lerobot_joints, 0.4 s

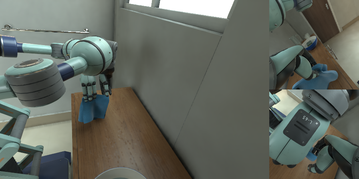R joints 102 17 -96 71 103 -89 -36, 586 -85 163, 1 -56 -83, 0 83 -56, 39, tips 15 20 124, 21 74 125, 4 73 125, -13 74 122. L joints 78 20 -68 94 94 -64 -21, 500 -91 157, 0 -16 -99, -1 99 -16, 11, tips 15 -32 125, 21 -59 126, 4 -59 125, -13 -53 122. Torso joints 319. Camera 473 -627 548, 37 76 -53, 92 -37 11
{"right_j1.pos": 102.0, "right_j2.pos": 16.7, "right_j3.pos": -95.7, "right_j4.pos": 70.6, "right_j5.pos": 102.5, "right_j6.pos": -88.5, "right_j7.pos": -36.5, "right_grip.pos": 40, "right_thumb_x.pos": 14.8, "right_thumb_y.pos": 19.9, "right_thumb_z.pos": 124.2, "right_index_x.pos": 20.9, "right_index_y.pos": 73.7, "right_index_z.pos": 125.3, "right_middle_x.pos": 4.1, "right_middle_y.pos": 73.3, "right_middle_z.pos": 125.4, "right_ring_x.pos": -12.8, "right_ring_y.pos": 73.8, "right_ring_z.pos": 121.8, "left_j1.pos": 77.6, "left_j2.pos": 19.5, "left_j3.pos": -68.2, "left_j4.pos": 93.7, "left_j5.pos": 94.0, "left_j6.pos": -64.2, "left_j7.pos": -20.9, "left_grip.pos": 12, "left_thumb_x.pos": 14.8, "left_thumb_y.pos": -32.1, "left_thumb_z.pos": 124.6, "left_index_x.pos": 20.8, "left_index_y.pos": -58.6, "left_index_z.pos": 125.9, "left_middle_x.pos": 4.2, "left_middle_y.pos": -58.7, "left_middle_z.pos": 125.1, "left_ring_x.pos": -12.7, "left_ring_y.pos": -53.4, "left_ring_z.pos": 122.0, "t1.pos": 319.2}

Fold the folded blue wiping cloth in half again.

{"right_j1.pos": 102.1, "right_j2.pos": 16.8, "right_j3.pos": -95.7, "right_j4.pos": 70.4, "right_j5.pos": 102.6, "right_j6.pos": -88.8, "right_j7.pos": -36.7, "right_grip.pos": 40, "right_thumb_x.pos": 15.0, "right_thumb_y.pos": 20.1, "right_thumb_z.pos": 123.9, "right_index_x.pos": 20.9, "right_index_y.pos": 73.7, "right_index_z.pos": 125.3, "right_middle_x.pos": 4.2, "right_middle_y.pos": 73.4, "right_middle_z.pos": 125.5, "right_ring_x.pos": -13.0, "right_ring_y.pos": 73.9, "right_ring_z.pos": 121.3, "left_j1.pos": 77.8, "left_j2.pos": 19.2, "left_j3.pos": -68.1, "left_j4.pos": 93.5, "left_j5.pos": 94.0, "left_j6.pos": -64.3, "left_j7.pos": -20.8, "left_grip.pos": 0, "left_thumb_x.pos": 14.9, "left_thumb_y.pos": -35.3, "left_thumb_z.pos": 123.8, "left_index_x.pos": 20.8, "left_index_y.pos": -57.4, "left_index_z.pos": 125.6, "left_middle_x.pos": 4.3, "left_middle_y.pos": -58.3, "left_middle_z.pos": 125.1, "left_ring_x.pos": -12.5, "left_ring_y.pos": -53.4, "left_ring_z.pos": 121.1, "t1.pos": 319.2}
